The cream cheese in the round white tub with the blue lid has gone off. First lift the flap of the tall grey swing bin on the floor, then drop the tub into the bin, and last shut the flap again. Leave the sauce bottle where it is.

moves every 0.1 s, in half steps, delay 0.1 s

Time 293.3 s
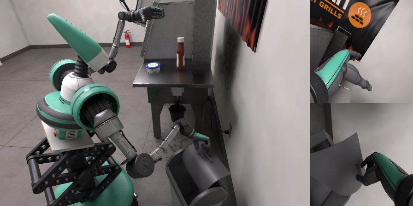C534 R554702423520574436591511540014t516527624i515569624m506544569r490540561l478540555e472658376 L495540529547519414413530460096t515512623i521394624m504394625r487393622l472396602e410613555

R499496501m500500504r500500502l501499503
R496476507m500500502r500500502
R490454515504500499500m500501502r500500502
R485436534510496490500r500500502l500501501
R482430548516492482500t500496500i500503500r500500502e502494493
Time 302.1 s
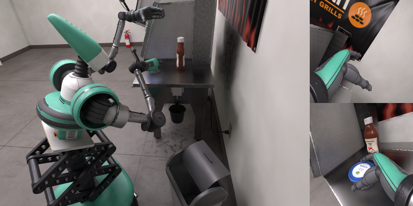C534 R489615544497554584597481516091t515494625i521596627m503605625r487596622l472598606e487646434 L495540529547519414413530460096t515512623i521394624m504394625r487393622l472396602e410613555

R499438484t499511502i499499500e512468516
R499460490
R500482494
hold
hold
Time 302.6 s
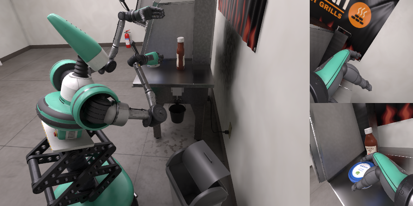C534 R489606542497554584597481516090t515495625i521595627m503605625r487596622l472598606e489641437 L495540529546519414413530460096t515512623i521394624m504394625r487393622l472396602e410613555

hold
Re519478491
Re537452478
R500500500e546434470
Rt498510502i498500500m502489501r501496500e543426470
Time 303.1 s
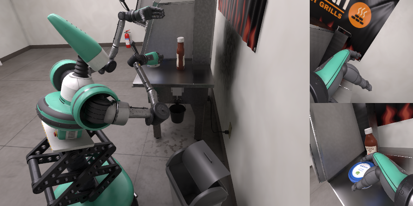C534 R489605542497554584597481516090t515495625i521595627m503605625r487596622l472598606e493636435 L495540529547519414413530460096t515512623i521394624m504394625r487393622l472396602e410613555

Re539424471
R500498497e533422471
R500498497499498501500e528422474
R500498497t500511502e520420475
Re515420478
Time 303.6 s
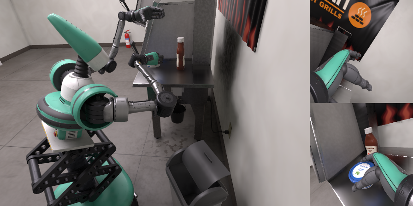C534 R488605542496554584597481516092t514493625i520596627m503605625r487596622l472598606e502617428 L495540529547519414413530460096t515512623i521394624m504394625r487393622l472396602e410613555

R504496493499502499500e509424478
R519492471499512493500e508448473
R532484447500520489500e508472465
R544482428499526484500e510486455
R553478419498530483500e507490455
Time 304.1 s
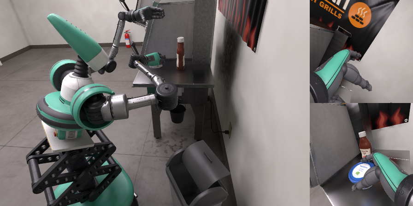C534 R493604535507554584597476507090t514495625i520595627m503605626r488596622l472598606e505603421 L495540529546519414413530460096t515512623i521394624m504394625r487393622l472396602e410614555

R557482415496532482500e505488451
R559486417496532482500e503488451
R560492415492532483500e501490452
R562496417490534484500e501488452
R563502415489534486500e498486452
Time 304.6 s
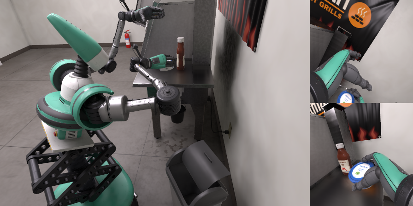C534 R509601513537554575591462482090t514495625i520595627m503604626r488596622l472598606e506600408 L495540529547519414413530460096t515512623i521394624m504394625r487393622l472396602e410613555

R563506418488532487500e495490455
R562514417485532490500e495498455
R559520417483532491500e494500459
R556526417482534492500
R552532418482532495500
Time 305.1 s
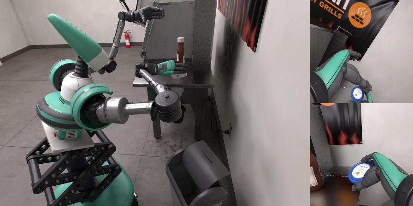C534 R525605491561557555579450464090t514495625i520595627m503604626r488596622l472598606e505598396 L495540529547519414413530460096t515512623i521394624m504394625r487393622l472396602e410613555

R547540419480532497500
R543546420479532498500e494510473
R534548426479532501500e496508476
R529550431480528502500e493486484
R520550442483524505500e492446494
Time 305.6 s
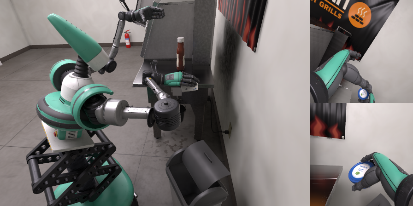C534 R537616470573563525567442453090t514495625i520595627m504604626r488595622l472598606e503601387 L495540529547519414413530460096t515512623i521394624m504394625r487393622l472396602e410613555

R517544448486522505500e490420501
R513540449486522505500e491424511
R510552446483524508500e490432521 Le500500500
R507562438483528511500t501509502m502489501r500497501e489436532
R503576434480530514500e493452539
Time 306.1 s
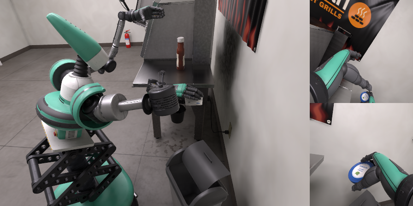C534 R540629456573569502560439448090t514495625i520596627m504604626r488595622l472598606e501585388 L495540529547519414413530460096t515512623i521394624m504394625r487393622l472396602e410613555

R499578435481532515500e499472542
R492582439481532518500e506494541
R484584443484530521500e509510538
R480588447485528522500t498511502i500501499m502491500e512522533
R477590453487528524500e515534530
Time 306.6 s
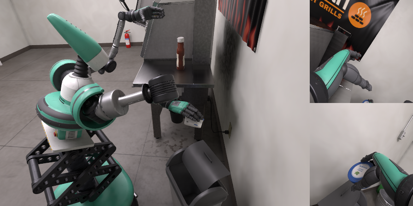C534 R538651439559577474554439442091t516493625i520596627m504603626r488594622l472598606e501580397 L495540529546519414413530460096t515512623i521394624m504394625r487393622l472396602e410613555

R473588457489530524500e515546524
R469588458491530525500e514548520
R467586462494528528500e511548514
R464584468496528528500
R463582472498528527500t498509502i499499501m501490501r500498500
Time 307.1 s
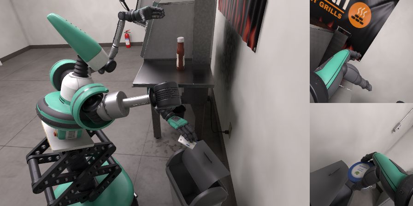C534 R530674427532584456551446433091t515494625i521597626m504604626r487595622l472598606e505591403 L495540529547519414413530460096t515512623i521394624m504394625r487393622l472396602e410613555

R464578476499526528500
R467572479501524527500
R468564484502524526500e503536506
R471558487502522523500e501530507
R473550489502520520500e500528506
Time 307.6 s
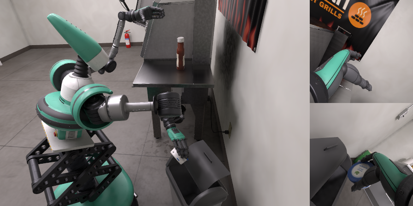C534 R520694422501588453546457422093t515493625i521597627m504604626r487595622l472598606e506603405 L495540529547519414413530460096t515512623i521394624m504394625r487393622l472396602e410613555

R482534492502514514500
R490514496
R497502500
hold
hold
hold
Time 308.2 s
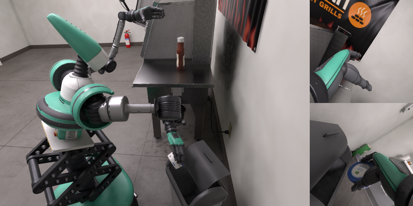C534 R516700421490588454543462418092t515493625i521597627m504604626r487595622l472598606e506607405 L495540529547519414413530460096t515512623i521394624m504394625r487393622l472396602e410613555

R511524497498500507500
R521550496497500514500
R527566496495500515500t497511502r501498500e495554521
R527562496497500511500e494554517
R523558495498500507500e491548517
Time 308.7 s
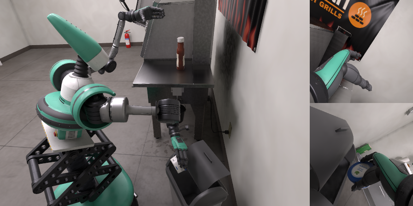C534 R520711420483586452545464419092t515494625i521597627m504604626r487595622l472598606e506614408 L495540529547519414413530460096t515512623i521394624m504394625r487393622l472396602e410613555

R521552496e490546512
R517548498e488544508
R514544495e488540508
R514538498e490530512
R511532497t499507502m500492501
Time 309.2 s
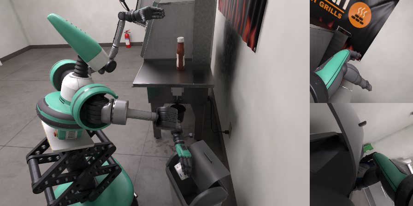C534 R525724419481585452546465419091t514494625i521597627m504604626r487595622l472598606e503626412 L495540529547519414413530460096t515512623i521394624m504394625r487393622l472396602e410613555

R506522497t500502500i500499500m500497500r500499500
Rt500501500i500501500m500501500r500501500
Rt500501501i500501500r500501500l500501499
Rt499501501i500502500m500501499r500502500l500502499
Rt499499500i499502500m500502499r501503500l500503499
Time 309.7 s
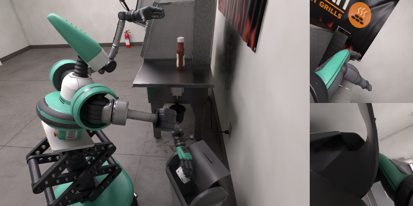C534 R526728419481586452546465419094t515493625i521598627m504606626r487596622l472598606e502629414 L495540529547519414413530460096t515512623i521394624m504394625r487393622l472396602e410613555

Rt500490496i500510496m500508495r500514497l500508495
Rt500488495i500514494m500510495r500516496l500512492
Rt500490495i500512494m500506496r500514495
Rt500495497i500507496m500502499l499509494
hold
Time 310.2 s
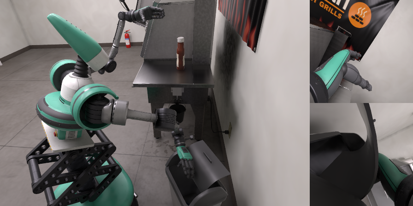C534 R526727419481586452546465419096t515480619i521611621m504615620r487614618l473609599e502629414 L495540529547519414413530460096t515512623i521394624m504394625r487393622l472396602e410613555

hold
Ri500501500
hold
hold
hold
R498476504t500506504i500494504m500494504r500494503l500495503
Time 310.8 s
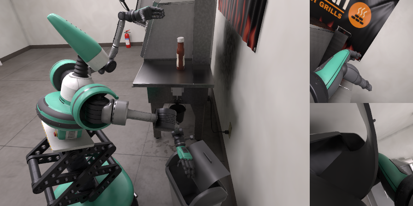C534 R526727419481586452546465419096t515480618i521614620m504615621r487615617l472612597e502629414 L495540529547519414413530460096t515512623i521394624m504394625r487393622l472396602e410613555

R500454508500498500500t500512506i500489506m500489505r500489505l500491506
R508438514497492503500t500513505i500486505m500488504r500488504l500491506
R518436519494486506500t500514503i500486503m500488502r500490502l501491506
R532434531493478504500t500510501i500491501m500488500r500489500e510460513
R541434541492472500500t500504500i500490500m500488500r500488500l501494503
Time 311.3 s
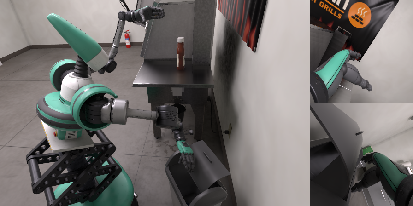C534 R528717421482585450551464422092t515493624i521599626m504602625r487602621l472602603e504623411 L495540529547519414413530460096t515512623i521394624m504394625r487393622l472396602e410613555

R547438552493470493500t500499500i500489500m500489500r500488500l500493503
R549444558496472487500t500501500i500490500m500488500r500487500l500489503
R551452559500474483500t500507500i500489500m500488500r500488500l500488502
R551458554505476482500t500511500i500489500m500488500r500488500l499488500e499474523
R547470541507480485500t500511500i500489500m500488500r500488500l499493499e500476514
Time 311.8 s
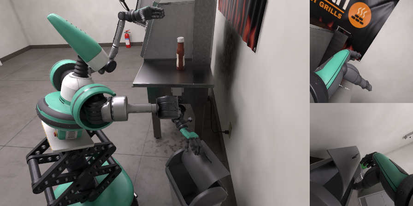C534 R541702434501583444565457438068t515500625i521584626m504583625r488583621l473586610e505615417 L495540529547519414413530460096t515512623i521394624m504394625r487393622l472396602e410613555

R542486529509484489500t500511500i500488500m500488500r500488500l499492499
R534514518507490493500t500511500i500487500m500488500r500488500l500489500
R528536512t500511500i500486500m500487500r500488500l500487500e493540510
R527546511t500511500i500493500m500494500r500495500l500487500e488552517
R529546511t501512500i500494500m500494500r500495500l500495500e485554519
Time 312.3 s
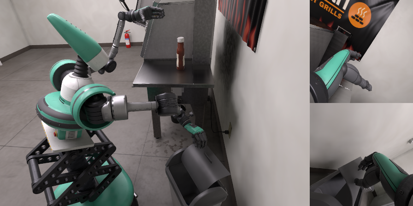C534 R551701441514585449568454443032t514517625i521564626m504564626r487565622l472569609e504615421 L495540529547519414413530460096t515512623i521394624m504394625r487393622l472396602e410613555

R527546511t501512500r500497500l501495500e484554524
R522550506t500510500m500499500
R517550506t500505499i500497499m500498499
R511548506t501508497i500495497m500497498
R506544503t500503500i500500499m500499500e473550518
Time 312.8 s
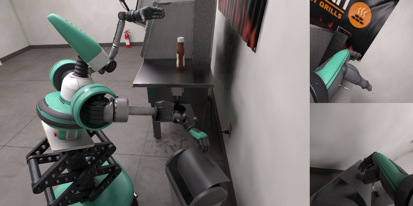C534 R558714443514585449568455443011t515533624i521558626m504559625r487559622l473561609e499628427 L495540529547519414413530460096t515512623i521394624m504394625r487393622l472396602e410613555

R500540500e474546513
R497534497e478534512
R497526500m500501500e483524514
Ri500501501e491514508
R500504500t499499501
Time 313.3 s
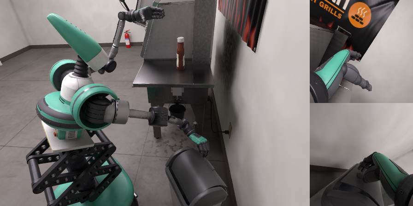C534 R558724443514585449568455443007t515536624i521558625m504558625r487559622l473560609e493638432 L495540529547519414413530460096t515512623i521394624m504394625r487393622l472396602e410613555

hold
Rt500499500
hold
R499502499499500499500
R496506498
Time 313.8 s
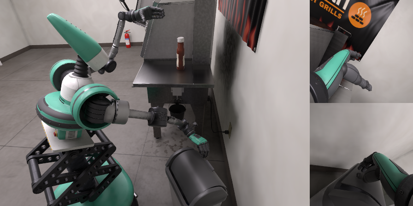C534 R558724443514585449568454443008t515535625i521559626m504558625r487559622l473560609e493639432 L495540529547519414413530460096t515512623i521394624m504394625r487393622l472396602e410613555

R496510498
R497512500
R497510500
R496510498
R499506499
